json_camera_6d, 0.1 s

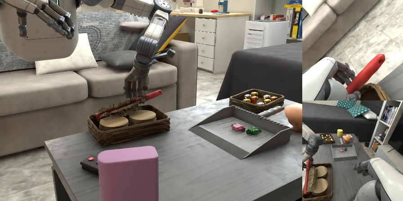R -250 -167 701, 9 69 72, 100 -5 -7, 96, tips 15 -12 123, 21 106 124, 4 106 125, -13 107 122, -28 104 102. L -37 -4 1103, 5 98 19, 43 15 -89, 17, tips 15 -33 123, 23 -66 123, 5 -65 122, -12 -79 122, -28 -81 109. Camera 427, -1 -95 -32
{"right": {"position": [-0.250, -0.167, 0.701], "rotation": [0.011, -0.726, 0.688, 0.996, -0.055, -0.073], "gripper": 0.096, "thumb": [0.015, -0.012, 0.123], "index": [0.021, 0.106, 0.124], "middle": [0.004, 0.106, 0.125], "ring": [-0.013, 0.107, 0.122], "little": [-0.028, 0.104, 0.102]}, "left": {"position": [-0.037, -0.004, 1.103], "rotation": [0.901, -0.121, 0.417, 0.432, 0.150, -0.889], "gripper": 0.017, "thumb": [0.015, -0.033, 0.123], "index": [0.023, -0.066, 0.123], "middle": [0.005, -0.065, 0.122], "ring": [-0.012, -0.079, 0.122], "little": [-0.028, -0.081, 0.109]}}

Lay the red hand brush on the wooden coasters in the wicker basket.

{"right": {"position": [-0.250, -0.167, 0.701], "rotation": [0.011, -0.726, 0.688, 0.996, -0.055, -0.073], "gripper": 0.096, "thumb": [0.015, -0.012, 0.123], "index": [0.021, 0.106, 0.124], "middle": [0.004, 0.106, 0.125], "ring": [-0.013, 0.107, 0.122], "little": [-0.028, 0.104, 0.102]}, "left": {"position": [-0.034, -0.023, 1.096], "rotation": [0.893, -0.064, 0.445, 0.449, 0.178, -0.876], "gripper": 0.003, "thumb": [0.019, -0.060, 0.112], "index": [0.021, -0.055, 0.120], "middle": [0.005, -0.055, 0.118], "ring": [-0.012, -0.079, 0.122], "little": [-0.027, -0.082, 0.109]}}
